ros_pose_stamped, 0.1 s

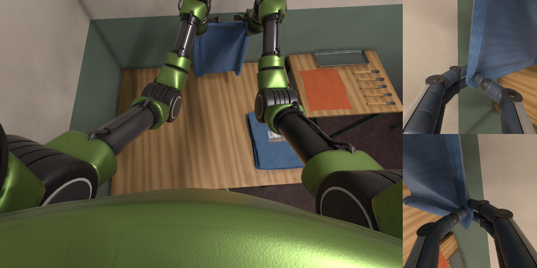R 819 -141 415, 76 12 -64, 64 2 77, 0, tips 0 -12 144, 12 4 148, -12 5 147. L 796 68 416, 76 9 -64, -64 -5 -77, 0, tips 0 12 145, 12 -5 148, -12 -6 147. Base. Camera 92 3 980, 34 3 -94, 7 -100 0
right_pose: {position: {x: 0.8194, y: -0.1410, z: 0.4148}, orientation: {x: 0.616, y: 0.664, z: 0.333, w: 0.264}}
right_gripper: {position: 0.0000}
right_thumb: {thumb_x: 0.0000, thumb_y: -0.0116, thumb_z: 0.1445}
right_index: {index_x: 0.0115, index_y: 0.0043, index_z: 0.1478}
right_middle: {middle_x: -0.0115, middle_y: 0.0053, middle_z: 0.1470}
left_pose: {position: {x: 0.7958, y: 0.0681, z: 0.4157}, orientation: {x: -0.669, y: 0.611, z: -0.278, w: 0.318}}
left_gripper: {position: 0.0001}
left_thumb: {thumb_x: 0.0000, thumb_y: 0.0117, thumb_z: 0.1449}
left_index: {index_x: 0.0115, index_y: -0.0054, index_z: 0.1476}
left_middle: {middle_x: -0.0115, middle_y: -0.0055, middle_z: 0.1471}
base: {forward: 0.0000, left: 0.0000, turn_left: 0.000}

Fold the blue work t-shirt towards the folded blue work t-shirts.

right_pose: {position: {x: 0.8377, y: -0.1464, z: 0.4188}, orientation: {x: 0.602, y: 0.678, z: 0.334, w: 0.259}}
right_thumb: {thumb_x: 0.0000, thumb_y: 0.0134, thumb_z: 0.1304}
right_index: {index_x: 0.0115, index_y: -0.0190, index_z: 0.1349}
right_middle: {middle_x: -0.0115, middle_y: -0.0154, middle_z: 0.1355}
left_pose: {position: {x: 0.8073, y: 0.0622, z: 0.4204}, orientation: {x: -0.681, y: 0.599, z: -0.273, w: 0.321}}
left_gripper: {position: 0.0000}
left_thumb: {thumb_x: 0.0000, thumb_y: -0.0149, thumb_z: 0.1301}
left_index: {index_x: 0.0115, index_y: 0.0180, index_z: 0.1349}
left_middle: {middle_x: -0.0115, middle_y: 0.0162, middle_z: 0.1348}
base: {forward: -0.0001, left: -0.0001, turn_left: 0.000}
